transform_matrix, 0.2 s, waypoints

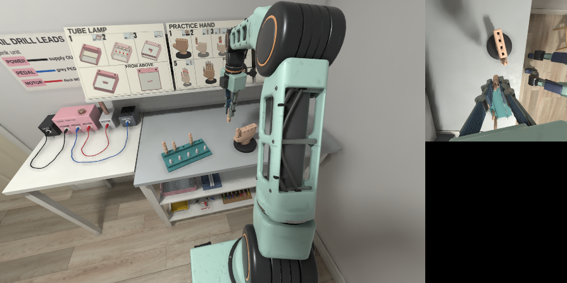R 582 -61 232, 0 0 -100, -95 -32 0, 17. Camera -1 121 662, 68 -12 -72, -18 -98 0
matrix: 0.323 -0.947 0.002 0.582 -0.947 -0.323 0.004 -0.061 -0.003 -0.004 -1.000 0.232; gripper: 0.017

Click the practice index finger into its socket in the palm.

matrix: 0.315 -0.949 -0.003 0.573 -0.949 -0.315 0.004 -0.111 -0.005 0.001 -1.000 0.252; gripper: 0.000
